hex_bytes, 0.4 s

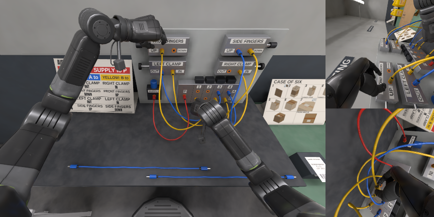R 209 496 421, 67 59 45, -71 34 61, 2, tips 14 34 125, 17 58 126, 6 45 63, -11 43 56, -22 41 51. L -20 214 514, 23 64 73, -94 34 0, 14, tips 15 -26 124, 15 -67 126, 6 -44 74, -10 -41 66, -22 -40 59. Base. Head 0 48. Camera 619, 0 75 67, 100 0 0

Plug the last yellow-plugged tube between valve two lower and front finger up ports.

77D83D8DF64C741501FFF7FE7FA7FF8017F37FA8008008008008008008008008008017FC801800800800D96800800800800800800800800800800800800800800800800800800800800
